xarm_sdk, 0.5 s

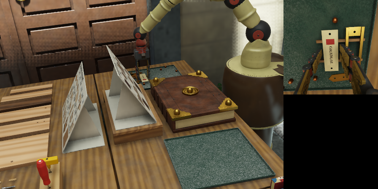R 531 -454 891, 0 0 -100, 97 -24 0, 50. Base. Camera 1263 1250 1720, -34 -82 -46, -91 42 -7
arm.set_servo_cartesian([530.8, -454.0, 890.6, -179.8, -0.1, 76.1])
arm.set_gripper_position(322)
base.move(0.0, 0.0, 0.0)

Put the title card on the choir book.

arm.set_servo_cartesian([530.8, -453.0, 890.8, -179.8, 0.0, 76.1])
arm.set_gripper_position(251)
base.move(-0.1, 0.0, 0.0)
